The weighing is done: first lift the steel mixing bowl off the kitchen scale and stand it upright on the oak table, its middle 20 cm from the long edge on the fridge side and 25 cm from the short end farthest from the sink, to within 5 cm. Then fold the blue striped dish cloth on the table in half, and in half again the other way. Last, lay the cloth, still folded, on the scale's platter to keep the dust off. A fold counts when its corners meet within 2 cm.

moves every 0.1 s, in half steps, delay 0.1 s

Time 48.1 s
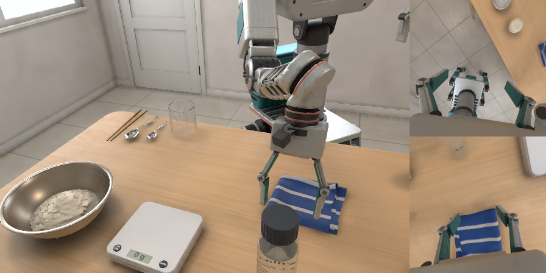C531 R536620374490597478410500543098e536583468 L641563464500600500407500464144e707489516

hold
R500510497500500500505
R502520496500500500509
R502528493
R503530492
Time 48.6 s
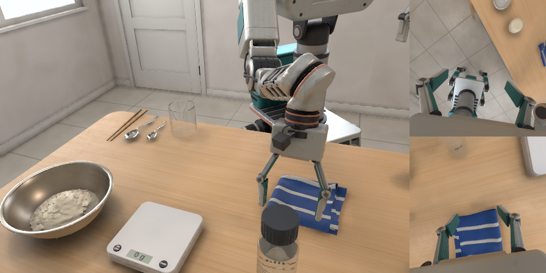C531 R536621373490597478410500543108e537584468 L641563464500600500407500464144e707489516

R503530494
R504530496
R506530497
R506528497
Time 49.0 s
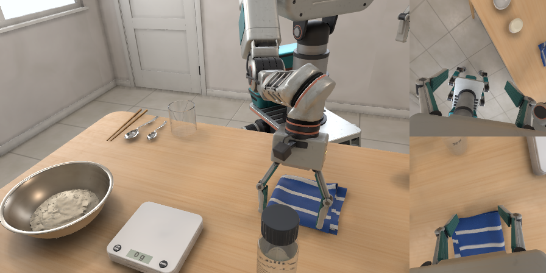C531 R536626373490597478410500543107e538584468 L641563464500600500407500464144e707489516

R506526497
R503524497500500500503
R504518499500498500500
R504512499499496501507
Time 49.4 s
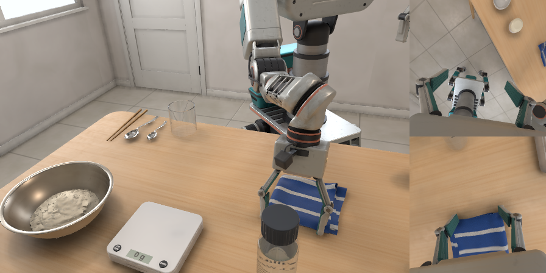C531 R537630372490597478410500543108e540585469 L641563464500600500407500464144e707489516

R506510500
R506508500500496500503
R508510500500494500500
R508508500
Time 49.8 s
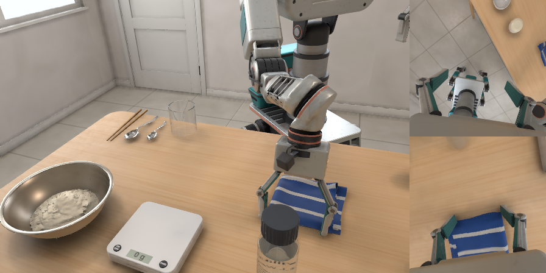C531 R538631372490597477409500541118e541585469 L641563464500600500407500464144e707489516

hold
R506502500
R504484502
R506462503501498499490e486492491
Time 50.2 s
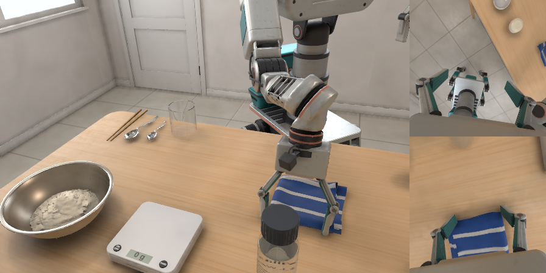C531 R539631372490597477408500540118e541585469 L641563464500600500407500464144e707489516

R510442513503500500490e480490491
R519432529506502497490
R534444550510506496468
R545458568513506493460
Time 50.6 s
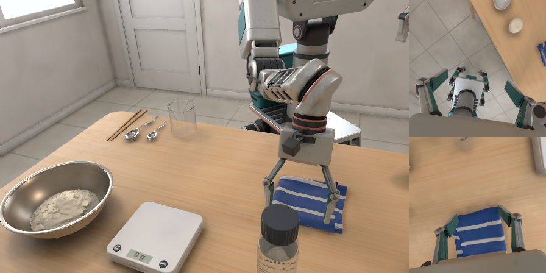C531 R540622374490597478408500540104e539584469 L641563464500600500407500464144e707489516

R548472570514508495470
R542478562513506493500
R529488542
hold
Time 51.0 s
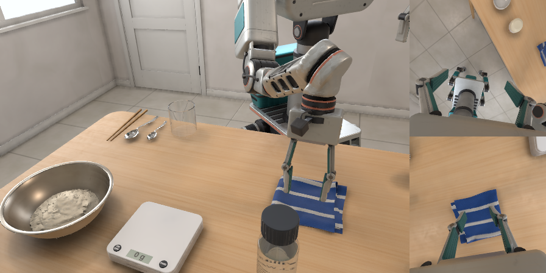C531 R547617385493598484410500543064e536586470 L641563464500600500407500464144e707489516

hold
hold
hold
hold
R507500499501516499500
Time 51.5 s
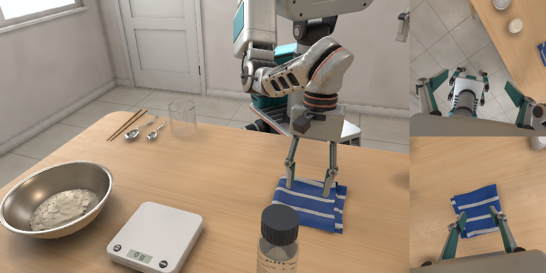C531 R549617386494599486410500544064e534586470 L641563464500600500407500464144e707489516

R514502495503530497503
R521504493504542496500
R523504492504548496505
R524504494504550496500e534484487
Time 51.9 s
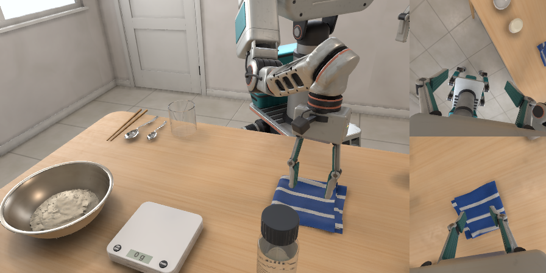C531 R551618386493599489418501557069e537585469 L641563464500600500407500464144e707489516

R521504493504550496500
R523506495504550496500
R523504492504550496504
R524504494503550497500
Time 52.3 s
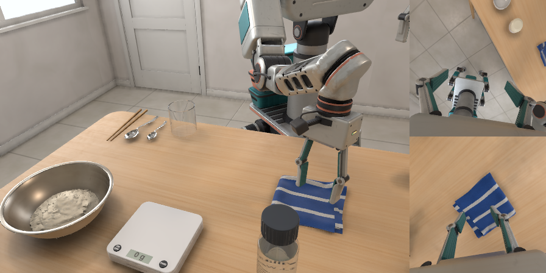C531 R554618385493600493436501577073e543582467 L641563464500600500407500464144e707490516

R523504492502550496500
R524506494502550496500
R523504492503550494504
R524504494504548496500
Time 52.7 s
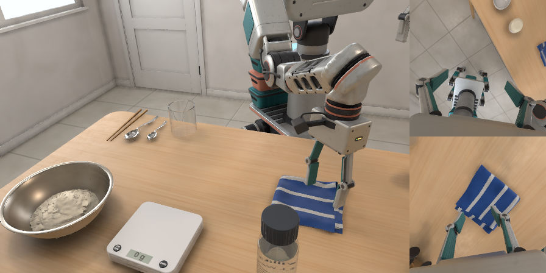C531 R558619383494600496460501592077e549579465 L641563464500600500407500464144e707490516

R521504493504548496500
R523504492504548496500
R523504492504550496504
R523504492502550496500
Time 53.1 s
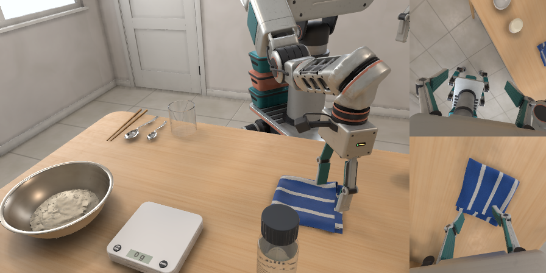C531 R561620382497600500485499599081e554575464 L641563464500600500407500464144e707490516

R524504494502550496500
R524504494502550496500
R523504492504548496500
R517502495503534497500
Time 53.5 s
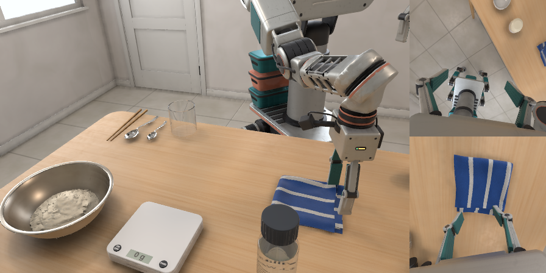C531 R565620381499600502513498599081e558572462 L641563464500600500407500464144e707490516

hold
hold
hold
hold
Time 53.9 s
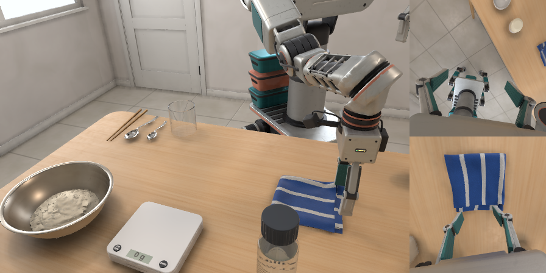C531 R566620381501600503524497597081e560569461 L641563464500600500407500464144e707490516

hold
R497510497499498496500
R494520497499496490500e484512504
R493528496496494487500e483516505
R492530497498492486500e483516505
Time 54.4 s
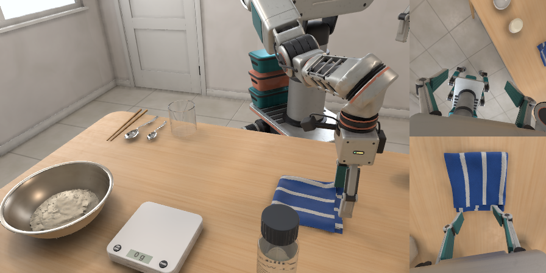C531 R566622380503600503523496597081e559570461 L641563464500600500407500464144e707490516

R494530497
R497532500
R500530500
R501524499499500499504
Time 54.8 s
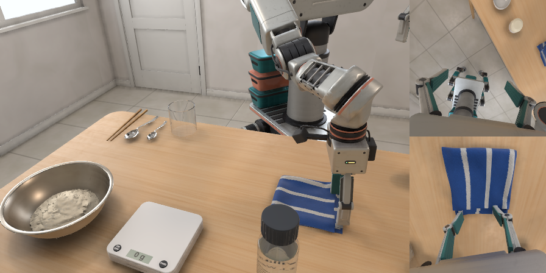C531 R565627380508600502520496598081e557571462 L641563464500600500407500464144e707490516

R501516501
R503510503500502500507
R503510506500502500500
R503508506500502500503
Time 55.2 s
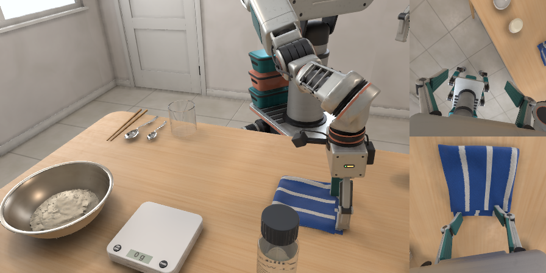C531 R565629380509600501520497598088e558572463 L641563464500600500407500464144e707489516

R503508509
R501508507503502500503
R501508507503502500500
R503506506
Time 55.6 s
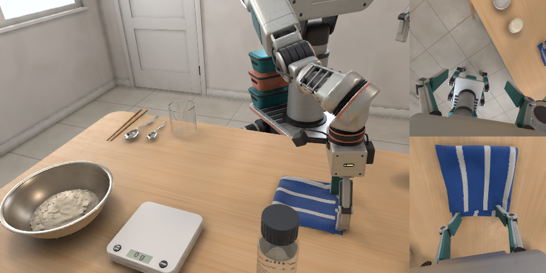C531 R566629381508600500521498598095e558574464 L641563464500600500407500464144e707490516

hold
R501502504
R501486504
R501468504
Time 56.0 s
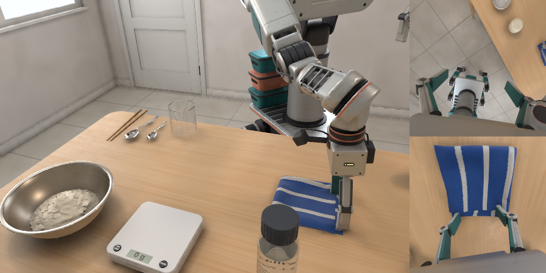C531 R566629381508600500521498598095e558575464 L641563464500600500407500464144e707490516

R500454503
R500448500
R500462500
R500478500
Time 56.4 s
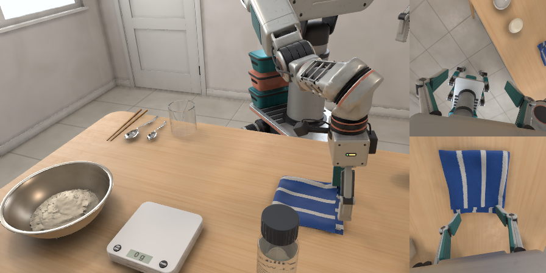C531 R566623381508600501521497598095e558574464 L641563464500600500407500464144e707489516

hold
hold
hold
R500500500
R499502499500498500486
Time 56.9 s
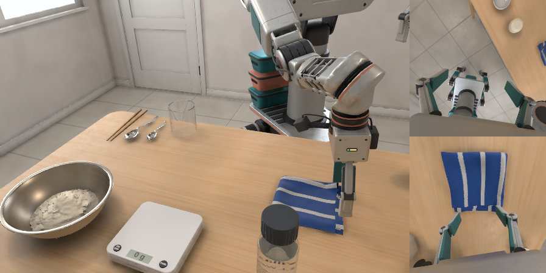C531 R566621381508600501521497598095e558573463 L641563464500600500407500464144e707490516

R497514491499488501500
R495528486498478504478
R493536484497474506500
R493538484497476506500
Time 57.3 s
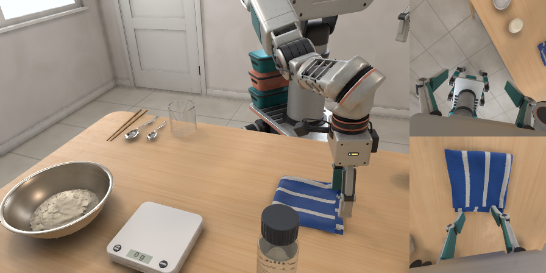C531 R565623380507600502515497599073e558572462 L641563464500600500407500464144e707489516

R496536490
R497532494
R500522497
hold
